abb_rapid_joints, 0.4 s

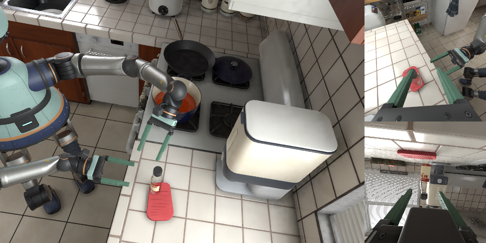R joints 83 2 -100 81 -16 -35 -75, 572 210 119, 70 71 -5, -71 70 0, 70. L joints 108 46 -86 51 -53 86 -55, 592 283 231, 29 -64 -71, -91 -42 0, 62. Torso joints 311. Camera 943 20 981, -41 46 -79, 62 78 13
T_ROB_R: MoveAbsJ [83.1,2.0,-99.9,80.7,-16.3,-35.1,-74.8], vmax, fine, tool0;
T_ROB_R: g_MoveTo 69.7;
T_ROB_L: MoveAbsJ [107.6,46.4,-86.1,50.7,-52.7,85.7,-55.1], vmax, fine, tool0;
T_ROB_L: g_MoveTo 61.5;
Set_torso [311.0];

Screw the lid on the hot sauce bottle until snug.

T_ROB_R: MoveAbsJ [83.2,2.7,-99.9,81.6,-16.3,-35.4,-74.8], vmax, fine, tool0;
T_ROB_L: MoveAbsJ [107.7,46.7,-86.0,51.3,-52.7,85.9,-54.7], vmax, fine, tool0;
